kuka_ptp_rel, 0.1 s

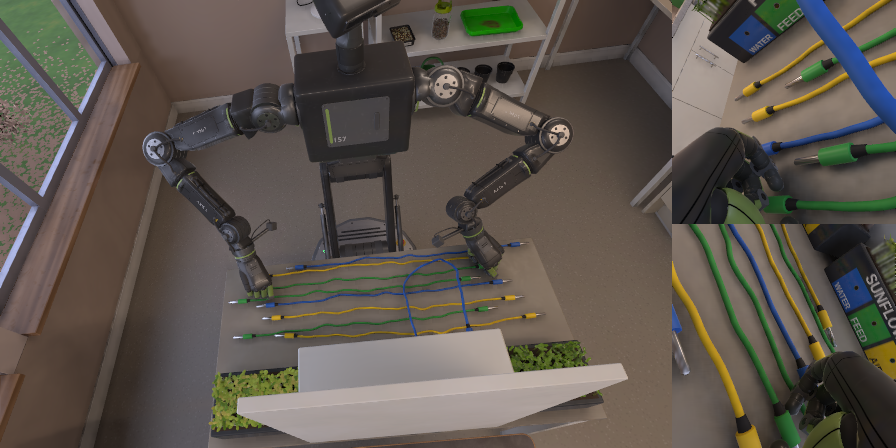R joints 1 78 -43 120 22 -33 33, 350 -334 -2, 8 -18 -98, 86 50 -2, 12, tips 17 28 107, 17 67 108, 6 44 74, -10 41 66, -22 39 59. L joints 37 64 -81 124 11 -87 98, 351 327 -1, -7 17 -98, -87 -49 -2, 13, tips 17 -27 107, 17 -66 108, 7 -44 74, -10 -40 66, -21 -39 59. Torso joints 461. Base. Camera 830 -43 1035, -56 -4 -83, 7 99 -10

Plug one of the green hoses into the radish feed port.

R: GRIP(11.9)
L: GRIP(12.5)
